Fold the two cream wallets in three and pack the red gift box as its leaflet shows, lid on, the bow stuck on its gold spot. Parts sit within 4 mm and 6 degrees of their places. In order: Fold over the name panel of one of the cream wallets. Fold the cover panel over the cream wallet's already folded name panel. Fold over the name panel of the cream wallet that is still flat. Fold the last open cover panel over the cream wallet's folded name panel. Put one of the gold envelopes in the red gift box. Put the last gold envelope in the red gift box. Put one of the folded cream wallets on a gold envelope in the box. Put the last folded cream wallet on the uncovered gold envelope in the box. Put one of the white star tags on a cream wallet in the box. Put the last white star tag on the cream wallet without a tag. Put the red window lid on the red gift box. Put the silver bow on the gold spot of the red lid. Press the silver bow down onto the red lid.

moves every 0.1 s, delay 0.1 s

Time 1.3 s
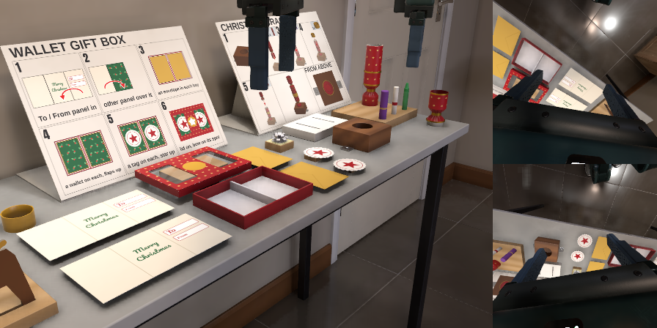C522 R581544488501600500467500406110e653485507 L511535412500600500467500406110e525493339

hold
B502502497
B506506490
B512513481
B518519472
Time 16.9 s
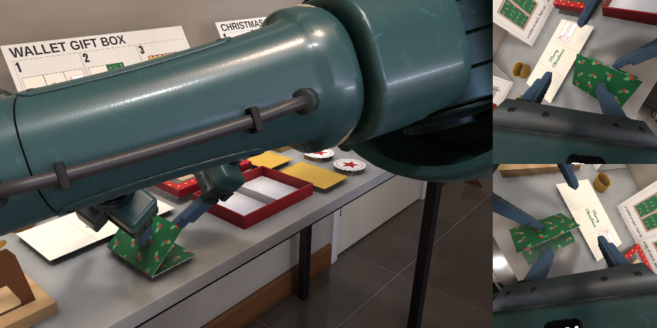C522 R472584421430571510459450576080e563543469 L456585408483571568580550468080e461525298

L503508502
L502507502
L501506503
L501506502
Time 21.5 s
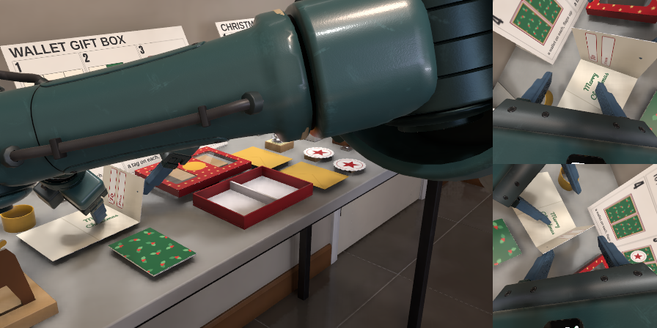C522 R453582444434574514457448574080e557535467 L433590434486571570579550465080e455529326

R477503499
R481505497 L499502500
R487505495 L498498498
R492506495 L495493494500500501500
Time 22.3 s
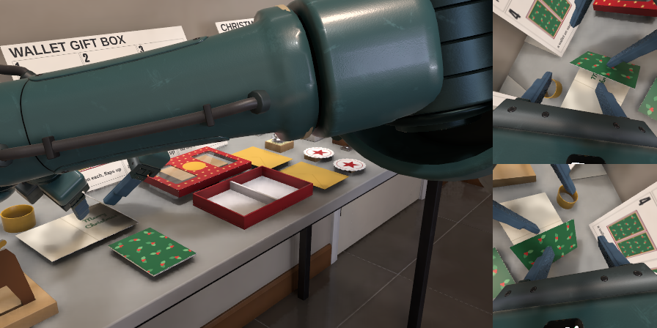C522 R441586441430571510459449576080e550538458 L427584426485571569579551465080e455526319

R497509496 L501502490494500505500
R498508498 L502502486491500508500
R498506498 L502503483489500510500e499490496
R499505498 L502504481488500511500
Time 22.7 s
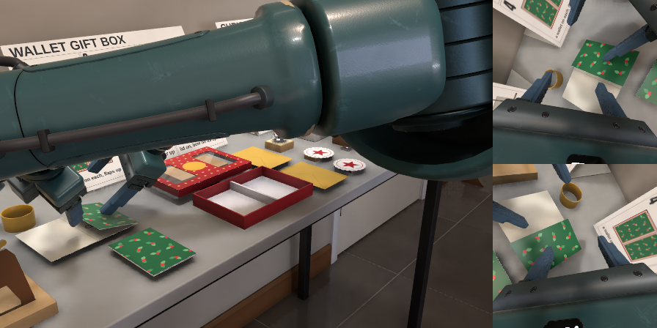C522 R439589440430571510459449576080e549539455 L428585421477577560573554459080e455523317

R499505499 L502503480487500511500
R499504500 L502503480487500511500
R500504500 L501502482489500510500
L501502484490500509500
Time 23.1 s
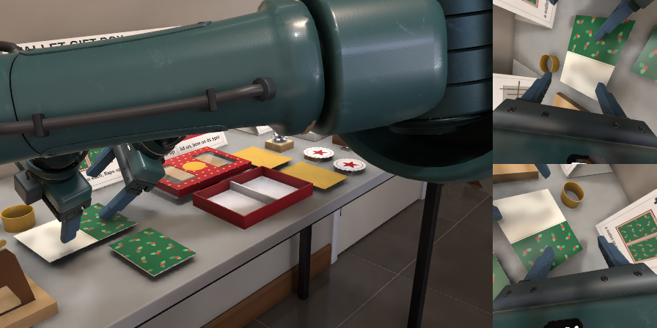C522 R439590439430571510459449576080e549540455 L429586413465581547565557449080e455521316

R500503501500500500500 L500502489493500506500
L500501494496500503500
L500501497498500501500
L500501499499500501500
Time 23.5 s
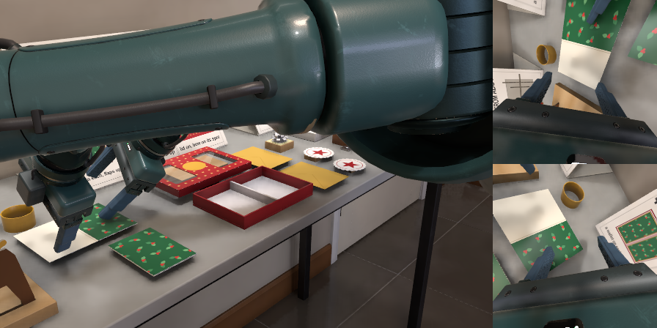C522 R439590439430571510459450576080e549540455 L429586409459582540560557444080e455521315

hold
hold
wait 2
L500507499500498500500
L500513498500496500500
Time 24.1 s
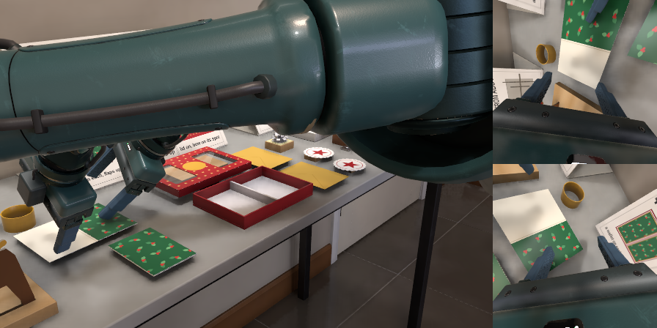C522 R439590439430571510459450576080e549540455 L429586409458582539560558444080e455521315

L498514499
L497511501
L497508502
L497503503
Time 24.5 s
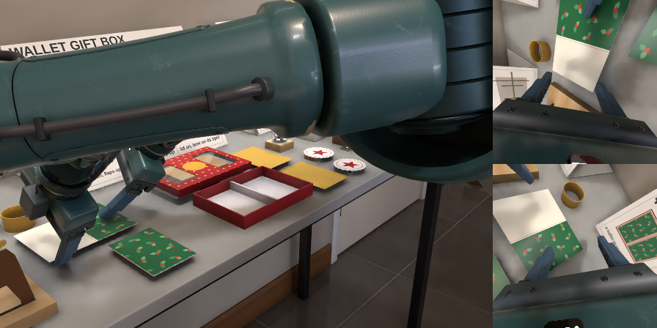C522 R439590439430571510459450576080e549540455 L428592408456582538562557446080e455523317

L497500503
L498498502
L499494501
L500490501
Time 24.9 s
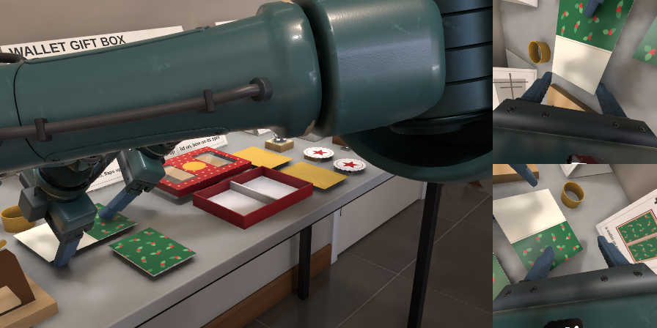C522 R439590439430571510459450576080e549540455 L428592409457582538562557446080e455523318

L500489501502500498500
L500488502505500496500
L500488503508499493500
L501488505511500490500
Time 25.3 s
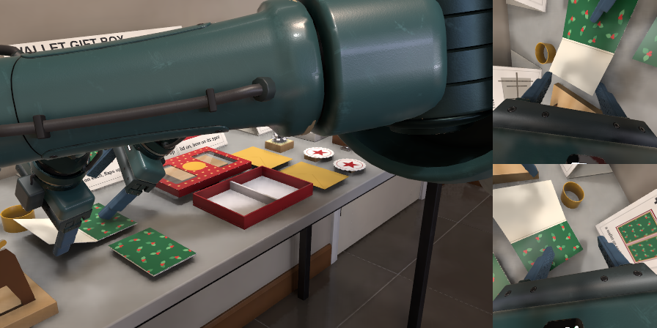C522 R439590439430571510459450576080e549540455 L428587410459582541563557448080e455522316

L502488509513500489500
L502489513514500489500e501497495
L501492518514500488500
L499494521513500488500
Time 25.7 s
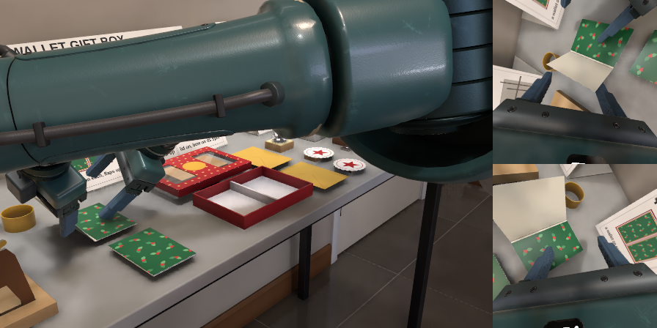C522 R439590439430571510460450576080e549540455 L429582413472578555572555459080e456521311

L499497524511500490500
L498500525508500494500
L499503523504500497500
R501502501 L500504519
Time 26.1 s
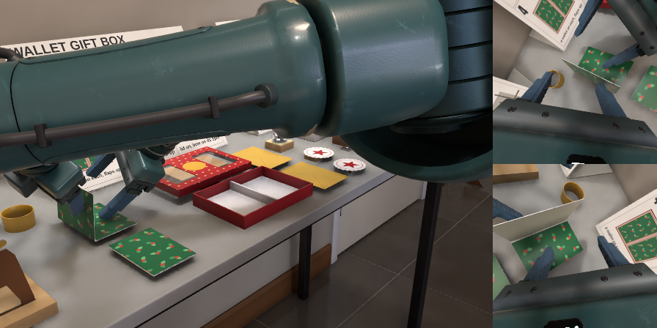C522 R439590439430571510460450576080e549540455 L428580424483572568580550467080e455523316

R503498502 L502505514
R506494506 L504506509
R514487513 L504506505
R521481517 L504507504
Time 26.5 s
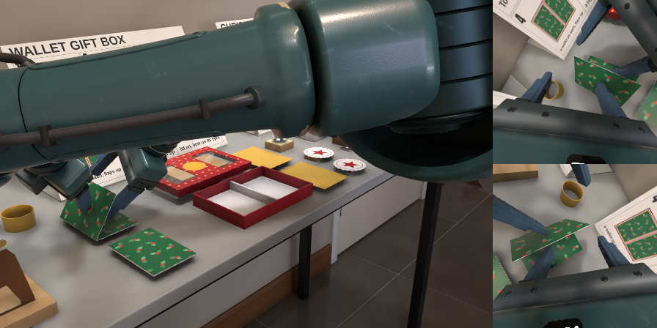C522 R440589440430571510460449576080e550540457 L429582430483571568581550468080e455524322

R516482513500499500500 L504508505
R509486506501497499500 L504509504
R511491506504493497500 L503509503
R517495512507490495505 L503507502
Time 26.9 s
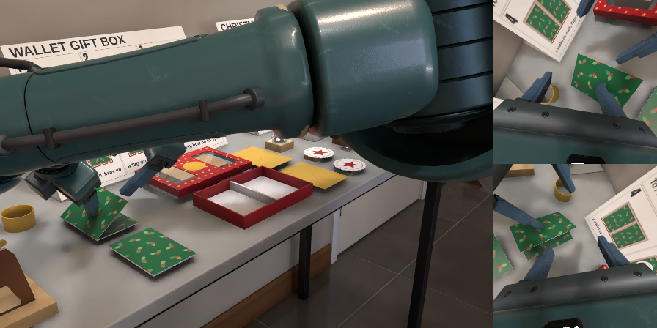C522 R448582446431572509457449574080e557536467 L431586432483571568581550468080e455527324

R522499516508487494500e515485519 L502506502
R524501516509485493500 L501505502
R525501516509484493500 L500505501
R525501516508484493500 L501505500
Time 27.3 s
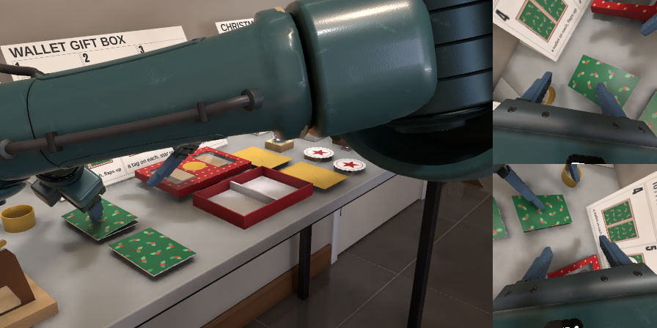C522 R456581452435576506441445559085e562531473 L432589433483571568580550468080e455527325

R524501517509485493500
R525502518509485493500
R525501518509485493500 L500499500
R525501517509485493500 L500494500
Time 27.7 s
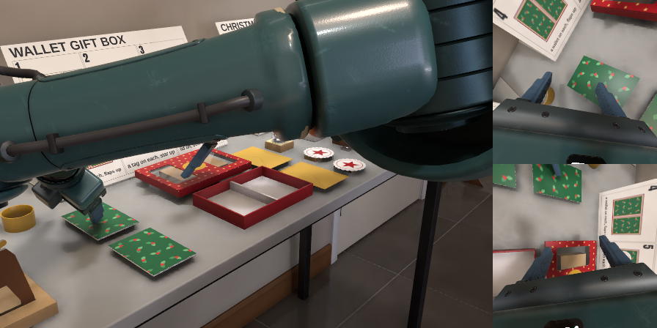C522 R467582459443582502424446536085e570527480 L432589433483571569580550468080e455528325

R525501517509485493500 L500486500
R525501518509485493505 L500481500
R525501518509484492500 L500483500
R525501518509484492500 L500489500
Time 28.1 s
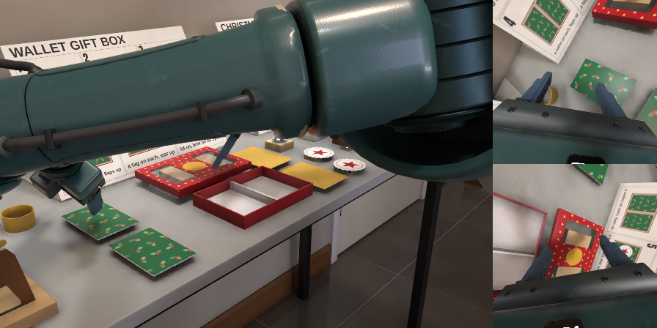C522 R478582467451587501413451510090e577523484 L432584433483571568580550468080e455526324

R525501517509485493500 L500495501
R525501518509485493500 L500498501
R525501518509485493500
R525501518509485493500
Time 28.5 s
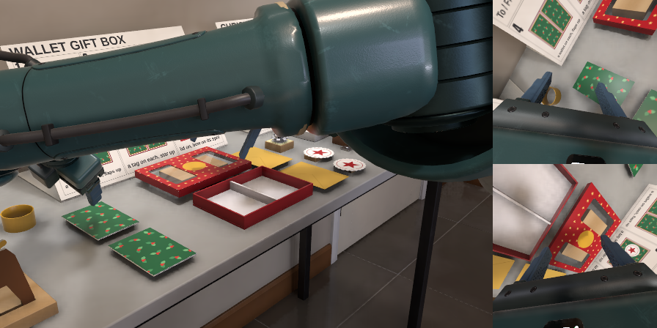C522 R489582475461592503409462482090e584519487 L432581433483571568580550468080e455525324

R525501518509485493500
R525501519509485493500
R525501518509485493500
R525500519510485493504
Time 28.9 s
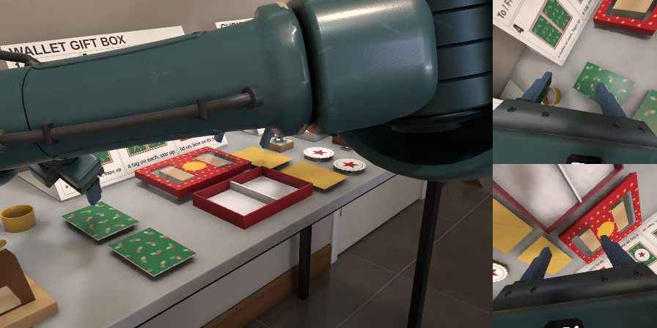C522 R502583484470595508414477454090e592516490 L432581433483571568580550468080e455525324

R524500519509485493500
R524502519509485493500
R522508516508487494500
R519515513507489495500e509497502
